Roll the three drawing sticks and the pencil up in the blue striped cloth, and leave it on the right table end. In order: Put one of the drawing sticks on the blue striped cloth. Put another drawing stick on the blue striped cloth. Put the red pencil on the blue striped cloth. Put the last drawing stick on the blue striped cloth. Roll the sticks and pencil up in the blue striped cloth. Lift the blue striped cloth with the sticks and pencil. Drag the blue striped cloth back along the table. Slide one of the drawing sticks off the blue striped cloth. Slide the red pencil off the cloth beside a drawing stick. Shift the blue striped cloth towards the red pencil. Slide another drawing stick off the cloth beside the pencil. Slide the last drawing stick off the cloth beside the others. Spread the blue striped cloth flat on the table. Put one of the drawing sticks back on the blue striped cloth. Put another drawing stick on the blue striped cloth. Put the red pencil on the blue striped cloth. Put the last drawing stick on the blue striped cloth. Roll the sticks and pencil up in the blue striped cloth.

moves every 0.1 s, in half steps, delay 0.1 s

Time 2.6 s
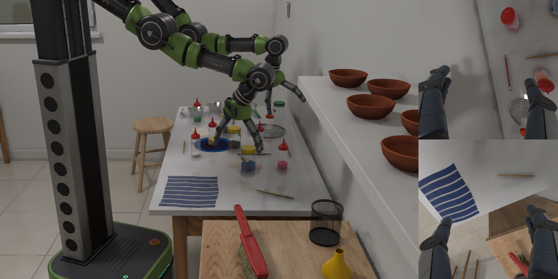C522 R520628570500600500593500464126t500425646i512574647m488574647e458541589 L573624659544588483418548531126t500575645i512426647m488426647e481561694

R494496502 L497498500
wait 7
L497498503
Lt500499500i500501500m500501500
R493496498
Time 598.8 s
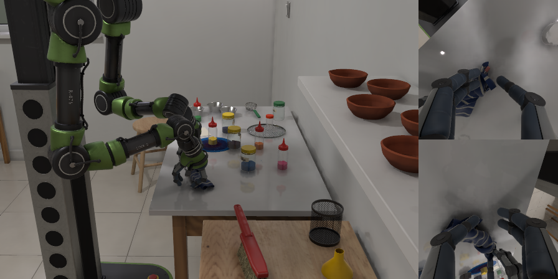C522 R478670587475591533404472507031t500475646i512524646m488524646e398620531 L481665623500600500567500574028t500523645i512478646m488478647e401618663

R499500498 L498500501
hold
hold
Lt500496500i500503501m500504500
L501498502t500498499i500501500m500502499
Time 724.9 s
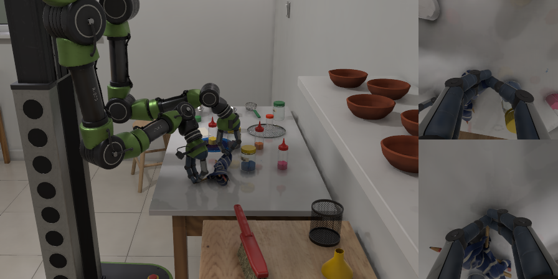C522 R487673600500600500430500571000t500497644i512506646m488506647e419621546 L516663639500600491598502518000t500504642i512497644m488494645e414621649

hold
hold
hold
hold
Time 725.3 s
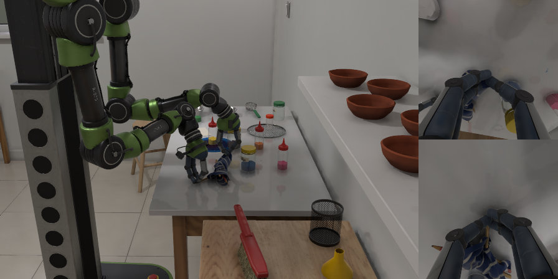C522 R487673600500600500430500571000t500497644i512506646m488506647e419621546 L516663639500600491598502518000t500504642i512497644m488494645e414621649

hold
hold
hold
hold
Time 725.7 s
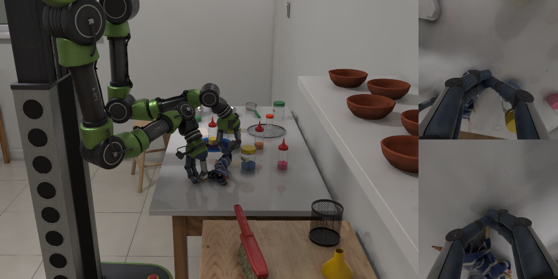C522 R487673600500600500430500571000t500497644i512506646m488506647e419621546 L516663639500600491598502518000t500504642i512497644m488494645e414621649

hold
hold
hold
hold
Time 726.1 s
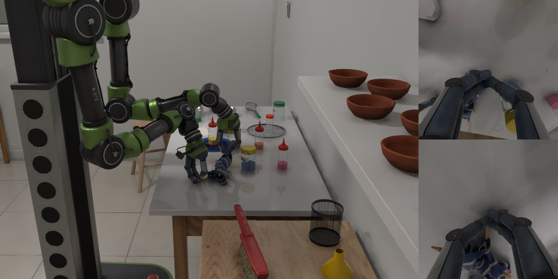C522 R487673600500600500430500571000t500497644i512506646m488506647e419621546 L516663639500600491598502518000t500504642i512497644m488494645e414621649

hold
hold
hold
hold
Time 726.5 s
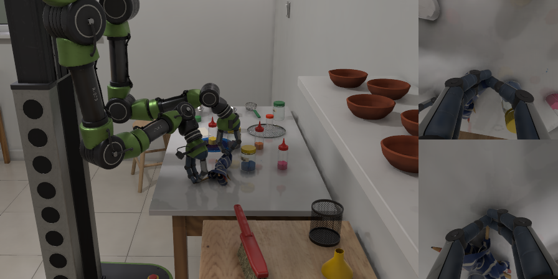C522 R487673600500600500430500571000t500497644i512506646m488506647e419621546 L516663639500600491598502518000t500504642i512497644m488494645e414621649

hold
hold
hold
hold
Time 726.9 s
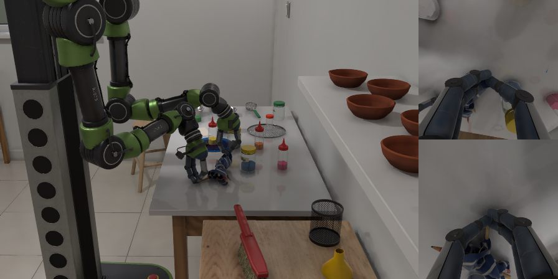C522 R487673600500600500430500571000t500497644i512506646m488506647e419621546 L516663639500600491598502518000t500504642i512497644m488494645e414621649

hold
hold
hold
hold
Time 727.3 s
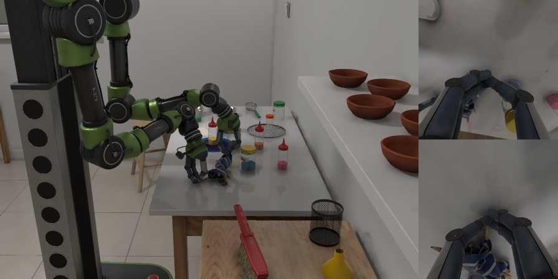C522 R487673600500600500430500571000t500497644i512506646m488506646e419621546 L516663639500600491598502518000t500504642i512497644m488494645e414621649

hold
hold
hold
hold
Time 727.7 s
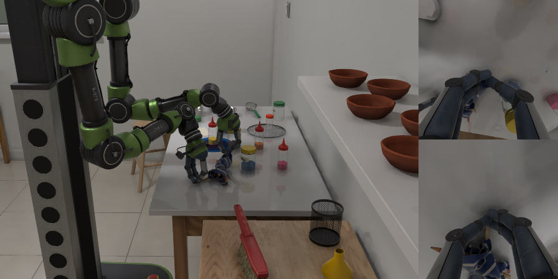C522 R487673600500600500430500571000t500497644i512506646m488506646e419621546 L516663639500600491598502518000t500504642i512497644m488494645e414621649

R494508492500498500500
R490508488
R487508485
R483508483500498500500
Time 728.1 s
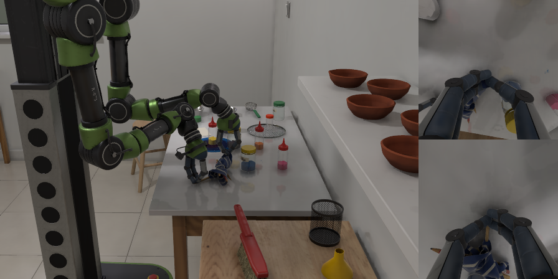C522 R486673599501600500429500571000t500497644i512506646m488506646e418621545 L516663639500600491598502518000t500504642i512497644m488494645e414621649

R483506483
R485506484498496501500
R486506486t500503499
R486506486498496501500
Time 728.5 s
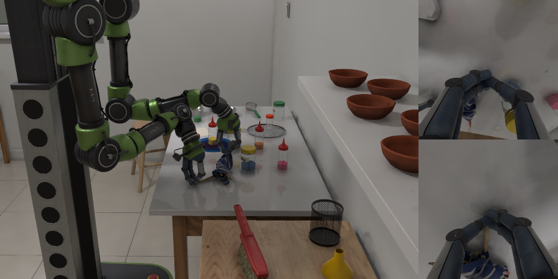C522 R484673597500600500428500569000t500497644i512505646m488505646e416621542 L516663639500600491598502518000t500504642i512497644m488494645e414621649

R485506484
R485506484500496500500t500504498i500497499
R485506484t500505497i500496498m500495498
R485506484t500506497
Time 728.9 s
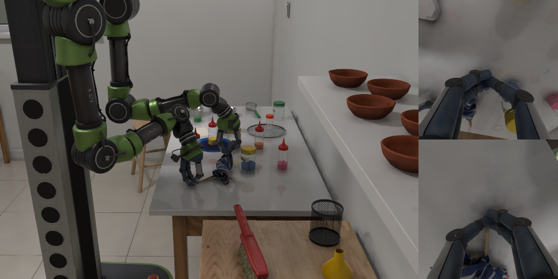C522 R482673595500600500427500568000t500498644i512505646m488504646e414621540 L516663639500600491598502518000t500504642i512497644m488494645e414621649

R485506484500498500500i500496498m500495498
R485506484500496500500m500495498
R485504484
R485504484
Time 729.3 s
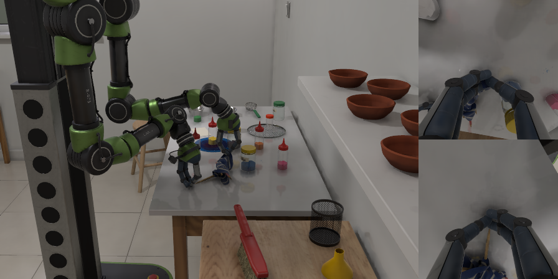C522 R480673592501600501426500567000t500498644i512505645m488504645e412621538 L516663639500600491598502518000t500504642i512497644m488494645e414621649

R485504484498498501500
R485504484497496500500
R486504486
R487504487500496500500
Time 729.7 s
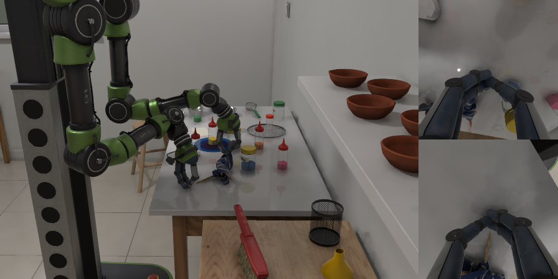C522 R478673590501600500424501566000t500498644i512505645m488504645e410621535 L516663639500600491598502518000t500504642i512497644m488494645e414621648

R490504490
hold
hold
hold
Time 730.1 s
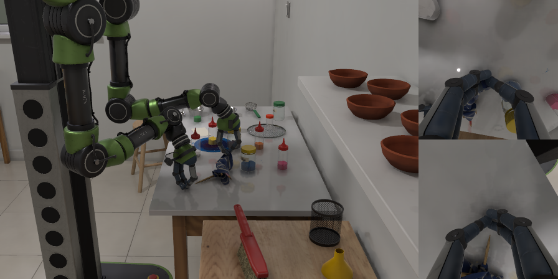C522 R477673589501600500424500565000t500498644i512505645m488504645e409621533 L516663639500600491598502518000t500504642i512497644m488494645e414621649

hold
hold
hold
hold
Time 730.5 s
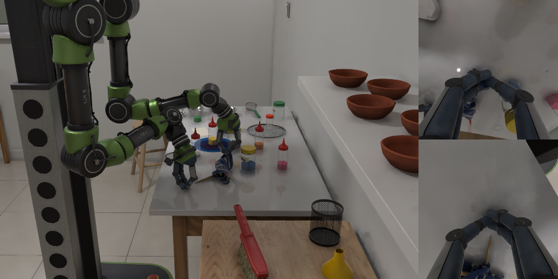C522 R477673589501600500424500565000t500498644i512505645m488504645e409621533 L516663639500600491598502518000t500504642i512497644m488494645e414621649

hold
hold
hold
hold
hold
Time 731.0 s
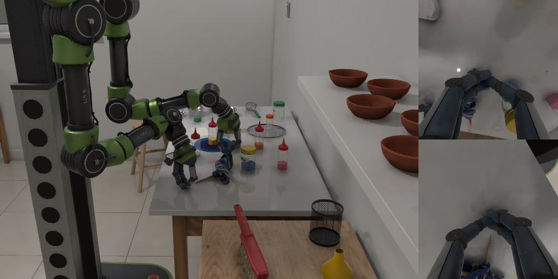C522 R477673589501600500424500565000t500498644i512505645m488504645e409621533 L516663639500600491598502518000t500504642i512497644m488494645e414621649

hold
hold
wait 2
R497500500t500507497i500494498m500493498
R498496501500502500500t500504498i500497499m500496499
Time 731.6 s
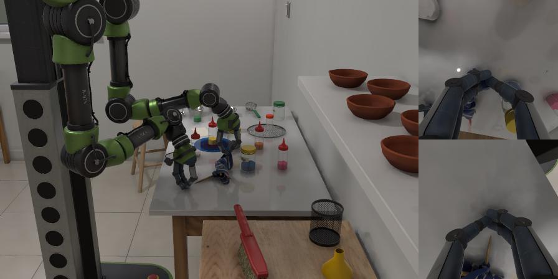C522 R477673589501600500424500565000t500498644i512505645m488504645e409621533 L516663639500600491598502518000t500504642i512497644m488494645e414621649

R501492502t500497500i500501500m500502500
R504488505500504500500t500490502i500506501m500507501
R505486506498504501500t500492502i500504501m500505501
R509486511498506501500t500492501i500506501m500507501
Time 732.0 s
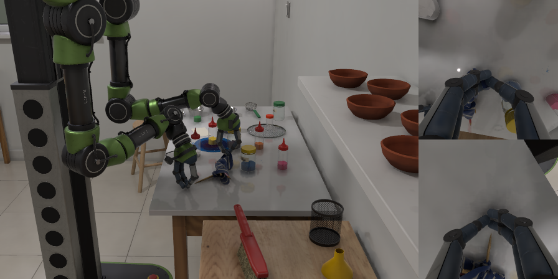C522 R477672589500600500425500566000t500492645i512508646m488507646e409621534 L516663639500600491598502518000t500504642i512497644m488494645e414621648

R513488513498506501500
R517492517500506500500t500497500
R517498517500508500500t500498500i500502500m500502500
R519498520500508500500
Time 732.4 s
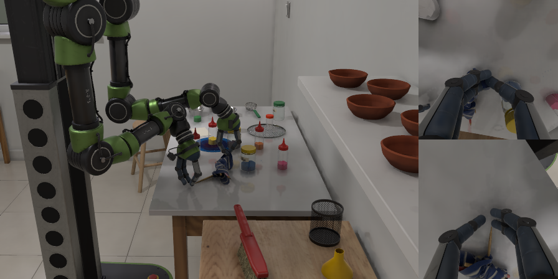C522 R480670592500600499427500568009t500487645i512512647m488512647e412621537 L516663639500600491598502518000t500504642i512497644m488494645e414621648

R519498520500508500500t500499500m500501500
R519498520500508500500i500501500
R519498520500510500500t500499500i500501500m500501500
R519498520500510500500
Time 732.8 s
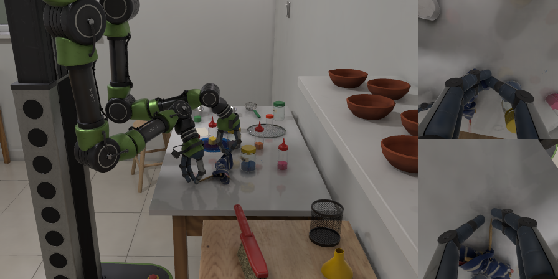C522 R484670596499600499431500572011t500486645i512513647m488513647e416621542 L516663639500600491598502518000t500504642i512497644m488494645e414621649

R519498520500508497500t500499500i500501500m500501500
R519498520500508497500
R519498520500508500500t500499500i500501500m500501500
R519498520500508500500
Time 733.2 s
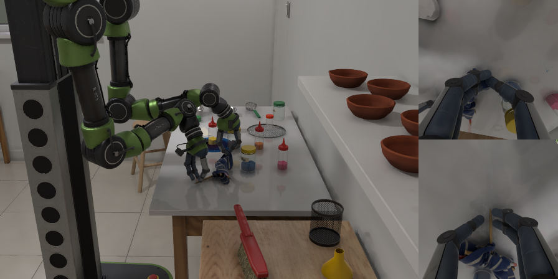C522 R487670599500600499435501576013t500485645i512514647m488514647e420621546 L516663639500600491598502518000t500504642i512497644m488494645e414621649

R518500519500508500500
R517502517
R514504514
R513504513
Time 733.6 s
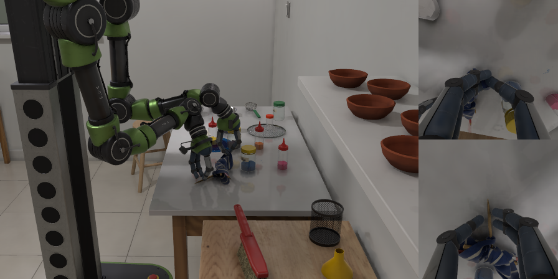C522 R491670603500600499438501578014t500484646i512515647m488515647e423620551 L516663639500600491598502518000t500504642i512497644m488494645e414621649

R509506508
R507504505
R504502505
R501500502
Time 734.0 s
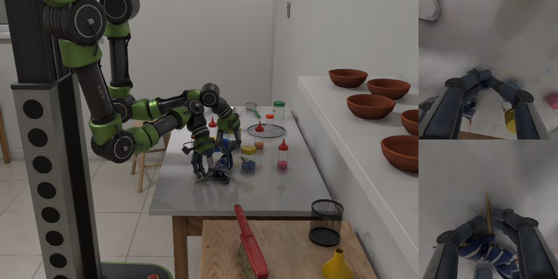C522 R493672604500600499438501578014t500484646i512515647m488515647e425619553 L516663639500600491598502518000t500504642i512497644m488494645e414621649

R500500500500502500500
hold
hold
hold
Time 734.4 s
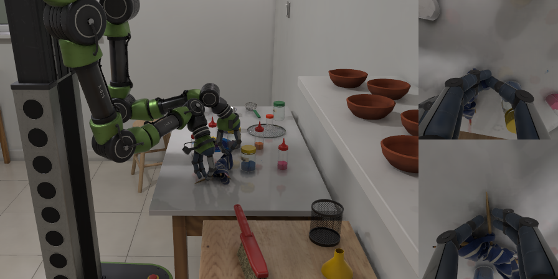C522 R493672605500600499439501579014t500484645i512515647m488515647e426619553 L516663639500600491598502518000t500504642i512497644m488494645e414621649

hold
R497500500
R497502500
R498504501
R498504501
R497504500
R499504498
